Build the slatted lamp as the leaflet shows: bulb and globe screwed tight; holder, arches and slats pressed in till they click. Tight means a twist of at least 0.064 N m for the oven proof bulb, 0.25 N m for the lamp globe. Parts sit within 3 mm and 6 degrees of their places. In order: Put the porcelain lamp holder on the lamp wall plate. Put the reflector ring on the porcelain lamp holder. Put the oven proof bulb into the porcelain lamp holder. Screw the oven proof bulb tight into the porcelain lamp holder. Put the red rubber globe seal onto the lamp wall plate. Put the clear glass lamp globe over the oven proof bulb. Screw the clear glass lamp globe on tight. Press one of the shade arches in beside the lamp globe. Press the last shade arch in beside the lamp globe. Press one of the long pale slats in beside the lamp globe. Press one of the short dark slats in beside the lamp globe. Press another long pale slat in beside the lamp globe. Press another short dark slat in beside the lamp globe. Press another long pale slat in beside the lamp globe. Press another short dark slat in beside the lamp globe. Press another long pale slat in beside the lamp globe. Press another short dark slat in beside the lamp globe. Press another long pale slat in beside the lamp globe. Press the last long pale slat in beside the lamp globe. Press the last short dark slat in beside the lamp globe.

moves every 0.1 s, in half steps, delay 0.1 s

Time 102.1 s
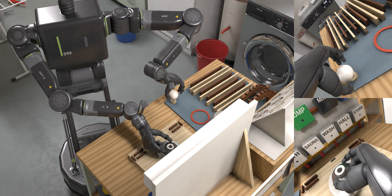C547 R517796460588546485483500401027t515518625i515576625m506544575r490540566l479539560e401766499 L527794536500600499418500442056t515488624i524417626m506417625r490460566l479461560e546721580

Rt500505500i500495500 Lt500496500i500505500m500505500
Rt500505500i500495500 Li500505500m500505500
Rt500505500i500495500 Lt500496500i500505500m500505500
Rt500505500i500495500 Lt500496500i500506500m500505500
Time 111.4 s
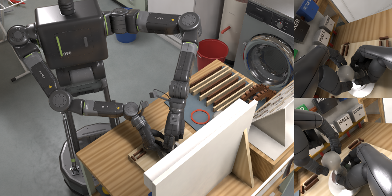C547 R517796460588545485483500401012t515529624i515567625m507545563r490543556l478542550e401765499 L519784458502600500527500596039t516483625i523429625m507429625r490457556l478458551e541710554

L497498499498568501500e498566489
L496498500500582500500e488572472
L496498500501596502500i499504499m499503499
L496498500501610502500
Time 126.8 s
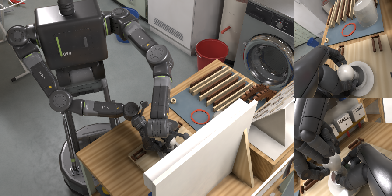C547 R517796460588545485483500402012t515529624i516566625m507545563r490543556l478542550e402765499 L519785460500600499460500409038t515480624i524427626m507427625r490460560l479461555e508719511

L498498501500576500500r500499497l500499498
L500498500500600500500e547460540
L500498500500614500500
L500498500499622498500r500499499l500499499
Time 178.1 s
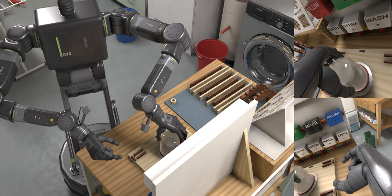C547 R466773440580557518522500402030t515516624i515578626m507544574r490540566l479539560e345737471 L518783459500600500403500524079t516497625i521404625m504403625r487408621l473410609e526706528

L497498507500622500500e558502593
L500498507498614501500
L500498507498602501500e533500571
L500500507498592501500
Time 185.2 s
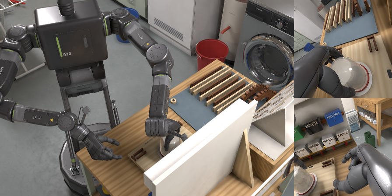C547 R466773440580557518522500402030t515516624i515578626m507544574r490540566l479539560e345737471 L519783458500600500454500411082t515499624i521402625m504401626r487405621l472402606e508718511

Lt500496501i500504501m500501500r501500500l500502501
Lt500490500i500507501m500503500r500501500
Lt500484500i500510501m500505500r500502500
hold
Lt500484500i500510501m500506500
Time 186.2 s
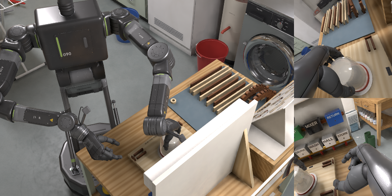C547 R466773440580557518522500402030t515516624i515578626m507544574r490540566l479539560e345737471 L519783458500600500445500416079t516496625i521403625m504402625r488407621l472406608e510717512

L496498500500598500500e546464538
L497498502500610500500
L495498503500618500500e556460559
L496498505500620500500
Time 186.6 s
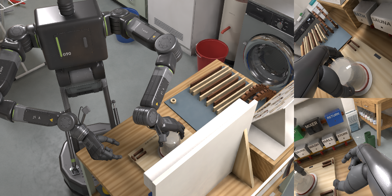C547 R466773440580557518522500402030t515516624i515578626m507544574r490540566l479539560e345736471 L519783458500600499407500463079t515496625i521404625m504402625r488407621l472406608e519710520

L495498508500620500500
L497498507500620500500e562486584
L497500507500618500500
L499498505498618501500
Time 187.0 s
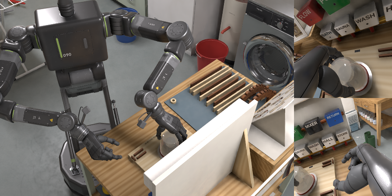C547 R466773440580557518522500402030t515516624i515578626m507544574r490540566l479539560e345737470 L518783459499600500410499543079t515497625i521404625m504402625r488407621l472406608e531706534

L500498507498616501500e545504587
L500498507498610501500
L501498506500594500500e517492544
L501498506501576502500
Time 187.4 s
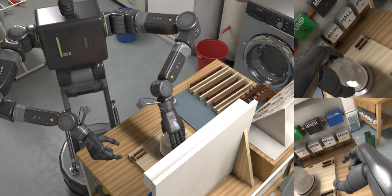C547 R466773440580557518522500402030t515516624i515578626m507544574r490540566l479539560e345737470 L518783460500600501466499594079t515496625i521404625m504402625r488407621l472406608e539706550

L502498503500566500500
L502498503498562501500e510530517
L502498503498562501500e512554512
Re502498499 L504498502500566500500e508566505
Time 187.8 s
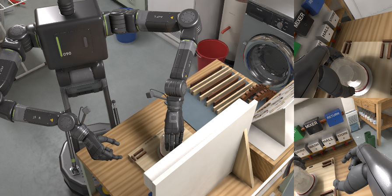C547 R466773440580557518522500402030t515516624i515578626m507544574r490540566l479539560e345737471 L518783460500600501514499599079t515496625i521404625m504402625r488407621l472406608e541707555

L504498502500568500500e502564496
L503498501500576500500e494566478
L503500501500588500500t497484499i499509501e483564456
L503500501500598500500
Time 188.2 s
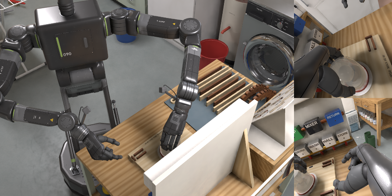C547 R466773440580557518522500402030t515516624i515578626m507544574r490540566l479539560e345737470 L518783460500600501556499583079t516496625i522404625m504402625r488407621l472406608e542720554

L503498501500596500500
L502498499500588500500
L502498499499574498500
L502498499499562498500
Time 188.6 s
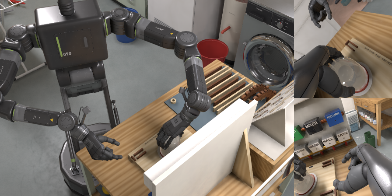C547 R466773440580557518522500402030t515516624i515578626m507544574r490540566l479539560e345736471 L519784460499600501594500534079t516496624i521404625m504402625r488407621l472406608e536727541

L500496500501550497500
L500496500502542499500
L499498498501536497500
L497498499501528497500
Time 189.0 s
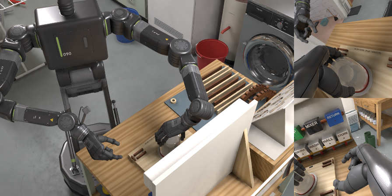C547 R466773440580557518522500402030t515516624i515578626m507544574r490540566l479539560e345736471 L519784460499600500600501498079t515496624i521404625m504402625r488407621l472406608e529728530

hold
Lt497484500m501504501
hold
hold
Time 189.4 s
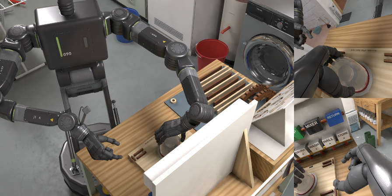C547 R466773440580557518522500402030t515516624i515578626m507544574r490540566l479539560e345736471 L519784460500600500599500486079t515496624i521404625m505402625r488407621l472406608e526728527

hold
L497498499502508499500
L497498499502516499500
L497498499501522497500
L497498499499522498500
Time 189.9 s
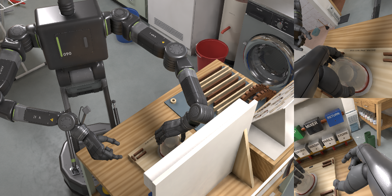C547 R466773440580557518522500402030t515516624i515578626m507544574r490540566l479539560e345736471 L519784460500600501598501481079t515496624i521404625m505402626r488407621l472406608e524728524

L497498499499522498500
L496498500499520498500
L497496502501514497500
hold
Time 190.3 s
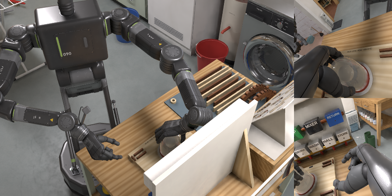C547 R466773440580557518522500402030t515516624i515578626m507544574r490540566l479539560e345736471 L519784460500600500595500468079t517496624i521404625m505402626r488407621l472406608e520727521

hold
Lt494484499i499509501r501503500
L497498502
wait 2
L496496500500512500500t493483499m501505500r501502500
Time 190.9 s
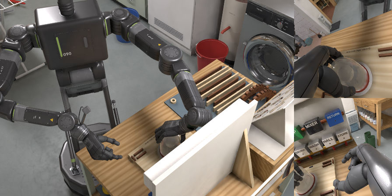C547 R466773440580557518522500402030t515516624i515578626m507544574r490540566l479539560e345736471 L519784460500600500594500466079t517496624i520404625m505402626r488408621l472406608e519727520

L497496499500522500500
L497496499500528500500
L497496499499526498500
L497496502499520498500t490483499i501511502m502505500
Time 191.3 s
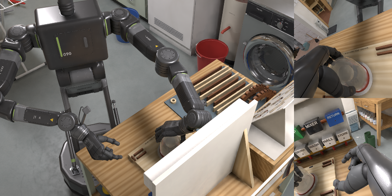C547 R466773440580557518522500402030t515516624i515578626m507544574r490540566l479539560e345736471 L520784460500600501590500457079t518496624i520403625m504402626r487408621l472406608e514727516

hold
L498496504t488483499
hold
hold
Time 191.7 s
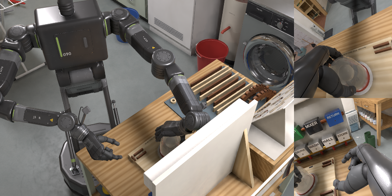C547 R466773440580557518522500402030t515516624i515578626m507544574r490540566l479539560e345736471 L520784459500600500587500451079t519496624i520402625m505401626r487408621l472406608e511727514

hold
Lt494492500i501506501m501503500r501501500
L498494504t500500499i499500500m499500500r499500500
Lt500501500i500499500m500499500r500499500l500499500
L497492507t499501500i500499500m500498500r500498500l500498499
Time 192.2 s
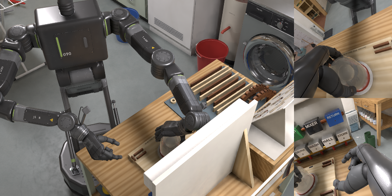C547 R466773440580557518522500402030t515516624i515578626m507544574r490540566l479539560e345736471 L520783459500600500587500450081t519497624i519401625m504401625r487407621l472406608e511727513

L497492507t499502500i500498500m501498500r501497500l500497499
L499488505t499502500i500498500m500497500r500497500l500496498
L499468503t499512499i501494499m500495500r500492500l500493496
L499444503t498512499l500492496
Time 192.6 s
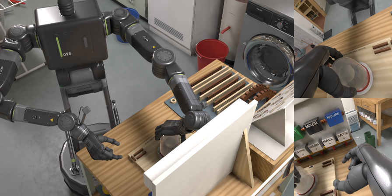C547 R466773440580557518522500402030t515516624i515578626m507544574r490540566l479539560e345736471 L520782460501600500586499449087t519500624i520398625m504398626r487404621l472403606e512726514

L498428504t498509499r500493500l500495498e507460500
L497430507t498503500i501501501r500495500e509456504
L498452508l500499500e505468501
Lt499500500e502488499
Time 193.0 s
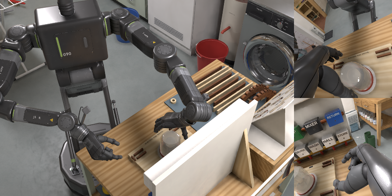C547 R466773440580557518522500402030t515516624i515578626m507544574r490540566l479539560e345736471 L520770460501600500586499449096t516512623i521394624m504394625r487394621l472397603e514720515

L498496504
hold
hold
hold
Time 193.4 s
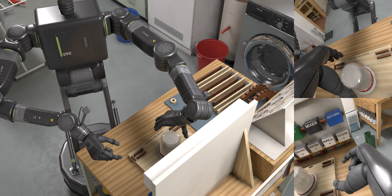C547 R466773440580557518522500402030t515516624i515578626m507544574r490540566l479539560e345736471 L520769460501600500586500449096t515512623i521397625m504394625r487394621l473398603e514718515

hold
L494496506
hold
hold
hold
